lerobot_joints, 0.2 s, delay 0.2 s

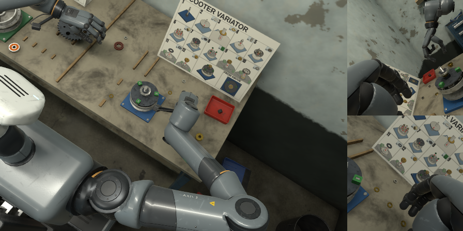R joints 91 93 -117 139 34 -42 81, 494 -210 129, 0 0 -100, 98 18 0, 47, tips 17 15 124, 26 79 125, 6 78 125, -13 40 67. L joints 23 82 -25 111 145 -46 -70, 519 190 186, 16 -51 -84, -25 81 -54, 31, tips 17 -23 123, 26 -70 124, 6 -71 125, -15 -71 121. Torso joints 661. Base. Camera 23 -277 1106, 41 7 -91, 52 -84 17
{"right_j1.pos": 91.2, "right_j2.pos": 93.5, "right_j3.pos": -117.0, "right_j4.pos": 138.7, "right_j5.pos": 33.9, "right_j6.pos": -41.8, "right_j7.pos": 81.2, "right_grip.pos": 48, "right_thumb_x.pos": 16.9, "right_thumb_y.pos": 15.5, "right_thumb_z.pos": 123.6, "right_index_x.pos": 26.4, "right_index_y.pos": 78.7, "right_index_z.pos": 124.6, "right_middle_x.pos": 5.6, "right_middle_y.pos": 78.3, "right_middle_z.pos": 124.7, "right_ring_x.pos": -13.1, "right_ring_y.pos": 40.2, "right_ring_z.pos": 67.0, "left_j1.pos": 23.4, "left_j2.pos": 82.4, "left_j3.pos": -25.4, "left_j4.pos": 110.9, "left_j5.pos": 145.2, "left_j6.pos": -45.5, "left_j7.pos": -69.9, "left_grip.pos": 32, "left_thumb_x.pos": 16.8, "left_thumb_y.pos": -22.8, "left_thumb_z.pos": 123.5, "left_index_x.pos": 25.7, "left_index_y.pos": -70.4, "left_index_z.pos": 124.4, "left_middle_x.pos": 5.6, "left_middle_y.pos": -70.6, "left_middle_z.pos": 124.8, "left_ring_x.pos": -14.7, "left_ring_y.pos": -71.1, "left_ring_z.pos": 121.1, "t1.pos": 661.0, "forward.pos": 0.0, "left.pos": 0.0, "turn_left.pos": 0.0}

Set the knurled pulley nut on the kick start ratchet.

{"right_j1.pos": 87.2, "right_j2.pos": 101.0, "right_j3.pos": -118.5, "right_j4.pos": 135.0, "right_j5.pos": 33.7, "right_j6.pos": -33.2, "right_j7.pos": 72.9, "right_grip.pos": 48, "right_thumb_x.pos": 17.0, "right_thumb_y.pos": 15.3, "right_thumb_z.pos": 123.6, "right_index_x.pos": 26.6, "right_index_y.pos": 78.8, "right_index_z.pos": 124.6, "right_middle_x.pos": 5.6, "right_middle_y.pos": 78.5, "right_middle_z.pos": 124.8, "right_ring_x.pos": -13.1, "right_ring_y.pos": 40.0, "right_ring_z.pos": 67.4, "left_j1.pos": 23.4, "left_j2.pos": 82.4, "left_j3.pos": -25.4, "left_j4.pos": 110.9, "left_j5.pos": 145.2, "left_j6.pos": -45.5, "left_j7.pos": -69.9, "left_grip.pos": 32, "left_thumb_x.pos": 16.7, "left_thumb_y.pos": -22.8, "left_thumb_z.pos": 123.5, "left_index_x.pos": 25.8, "left_index_y.pos": -69.8, "left_index_z.pos": 124.3, "left_middle_x.pos": 5.6, "left_middle_y.pos": -70.4, "left_middle_z.pos": 124.8, "left_ring_x.pos": -15.1, "left_ring_y.pos": -71.0, "left_ring_z.pos": 121.1, "t1.pos": 661.1, "forward.pos": 0.0, "left.pos": 0.0, "turn_left.pos": 0.0}
